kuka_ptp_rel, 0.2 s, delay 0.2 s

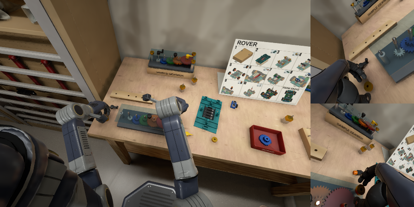R joints -71 27 42 88 -44 -80 41, 474 7 82, 0 -1 -100, 95 -30 0, 34, tips 14 22 124, 24 71 125, 6 71 126, -10 40 66, -22 39 60. L joints 92 -2 -56 104 21 -73 -37, 412 346 34, 0 0 -100, -100 1 0, 34, tips 15 -23 125, 24 -71 125, 6 -72 126, -10 -40 66, -21 -39 60. Torso joints 654. Base. Head 12 55. Camera 102 16 685, 56 12 -82, 21 -98 0

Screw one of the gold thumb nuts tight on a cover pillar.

R: PTP_REL {A1 8.05, A2 -0.60, A3 -1.13, A4 0.57, A5 18.66, A6 -0.70, A7 -29.05}
L: GRIP(33.9)
